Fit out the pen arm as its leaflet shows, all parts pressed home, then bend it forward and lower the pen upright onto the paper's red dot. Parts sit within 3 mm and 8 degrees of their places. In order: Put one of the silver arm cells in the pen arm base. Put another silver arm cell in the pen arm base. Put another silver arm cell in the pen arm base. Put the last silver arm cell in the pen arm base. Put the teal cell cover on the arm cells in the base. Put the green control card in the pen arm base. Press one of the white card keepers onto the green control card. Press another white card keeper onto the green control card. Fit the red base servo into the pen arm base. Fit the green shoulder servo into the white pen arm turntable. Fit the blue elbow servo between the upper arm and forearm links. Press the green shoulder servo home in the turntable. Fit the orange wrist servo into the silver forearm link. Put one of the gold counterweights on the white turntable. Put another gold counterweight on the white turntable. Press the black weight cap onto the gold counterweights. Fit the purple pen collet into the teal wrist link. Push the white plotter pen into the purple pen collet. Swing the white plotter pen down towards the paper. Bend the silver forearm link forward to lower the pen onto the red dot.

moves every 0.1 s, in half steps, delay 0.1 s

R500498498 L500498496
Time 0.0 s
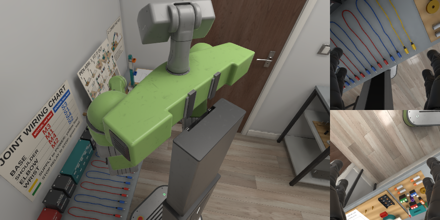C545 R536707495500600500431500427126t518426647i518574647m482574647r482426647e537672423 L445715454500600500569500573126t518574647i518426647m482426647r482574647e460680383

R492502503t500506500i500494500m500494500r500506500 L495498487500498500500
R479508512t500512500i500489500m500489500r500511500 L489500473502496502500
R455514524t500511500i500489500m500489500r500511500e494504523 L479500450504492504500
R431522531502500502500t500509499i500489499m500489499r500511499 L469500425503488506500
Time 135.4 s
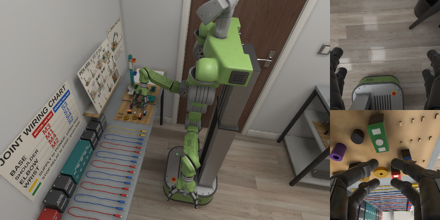C545 R463754518484588456594500466019t519483646i518517647m482517647r482483646e545715526 L533761351492594466403501524126t518574647i518426647m482426647r482574647e550716447

R500522498511510495500
R498532498513512495500
R498534498512510497500
R500530498
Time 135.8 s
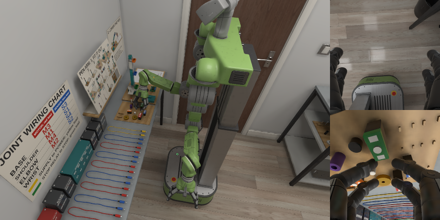C545 R462759518484592464592500460020t519482646i518518646m482518646r482481646e546715525 L533761351492594466403500524126t518574647i518426647m482426647r482574647e550716447

R502520500502502498500
hold
hold
Rt500502500i500498500m500497500r500502500
Rt500505500i500495500m500495500r500504500
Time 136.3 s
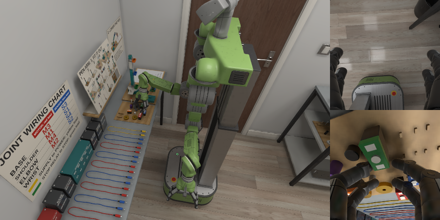C545 R462763518485593466591499459020t519482646i518518646m482518646r482481646e546716524 L533761351492594466403500524126t518574647i518426647m482426647r482574647e550716447

Rr500504500
Rt500504500i500495500m500496500r500505500
Ri500497499m500497499r500503499
Rt500503499i500495498m500495498r500504498
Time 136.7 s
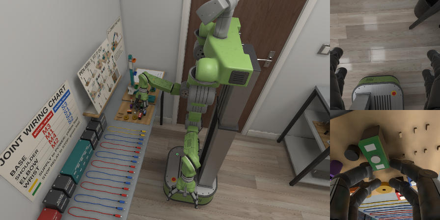C545 R462763518485593466591499459011t519486647i518514647m482513647r482486646e546716524 L533761351492594466403500524126t518574647i518426647m482426647r482574647e550716447

Rt500504498i500494498m500495498r500504498
Rr500503499
Rt500504499i500495499
hold
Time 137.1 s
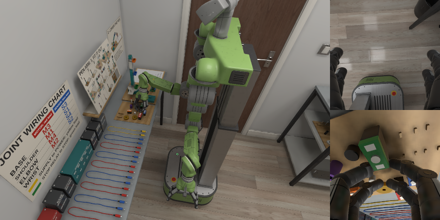C545 R462763518485593466591499459010t519487646i518513646m482509645r482490645e546716524 L533761351492594466403500524126t518574647i518426647m482426647r482574647e550716447

Rt500503499
R502502500
R502504500
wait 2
R502496500
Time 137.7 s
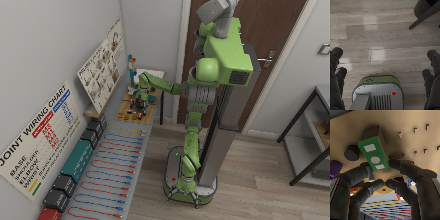C545 R462763518485593466591500459010t519487646i518513647m482508645r482490645e546716524 L533761351492594466403500524126t518574647i518426647m482426647r482574647e550716447

R502488500
R500474500
R502462502
R507444513500498502500
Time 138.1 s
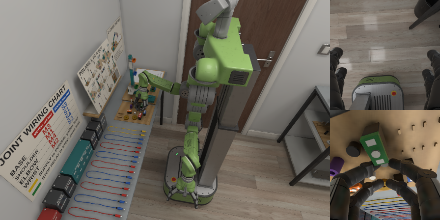C545 R462759518485593466591499458010t519487646i518513647m482508645r482490645e546716524 L533761351492594466403501524126t518574647i518426647m482426647r482574647e550716447

R513436527500496500500
R523452554500492500500
R532478582500488498500
R537496596500486498500
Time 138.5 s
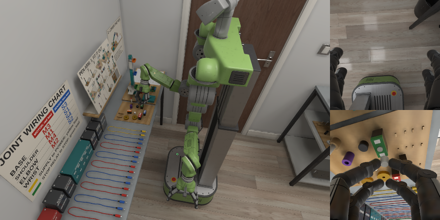C545 R466749526485593465592500462010t519487646i518513647m482508645r482490645e545714526 L533761351492594466403500524126t518574647i518426647m482426647r482574647e550716447

R537500598500486498500
R536502600502486500500
R537504598502486500500
R537506598502486498500
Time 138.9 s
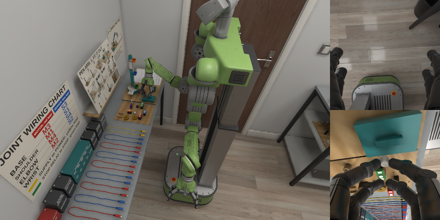C545 R474749546489593464596500471010t519487646i518513647m482508645r482490645e545711530 L533761351492594466403500524126t518574647i518426647m482426647r482574647e550716447

R535506598500486498500
R533506596500486498500
R530508585502488500500e486466537 Le500502500
R521516556502492500500e492478523
